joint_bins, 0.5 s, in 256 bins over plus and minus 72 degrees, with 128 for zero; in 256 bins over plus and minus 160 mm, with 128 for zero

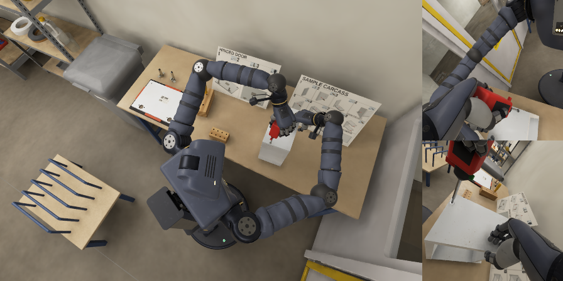R joints 82 21 -68 66 107 -82 -55, 588 -32 273, 0 3 -100, -15 99 3, 21, tips 15 29 124, 21 64 125, 4 65 125, -13 66 122, -28 68 109. L joints 119 25 -96 91 -42 69 135, 446 -13 413, 4 4 -100, 28 96 5, 30, tips 33 -25 123, 18 -74 126, 3 -66 124, -12 -62 121, -28 -83 110. Torso joints 726. Base. Camera 32 -226 1282, 17 38 -91, 78 -61 -11

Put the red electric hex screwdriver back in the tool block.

128 128 128 128 128 128 128 75 128 128 128 128 128 127 128 128 128 128 128 128 128 128 128 132 127 129 125 130 130 133 46 130 128 128 128 128 128 128 128 128 128 128 128 128 128 128 128 128 128 128
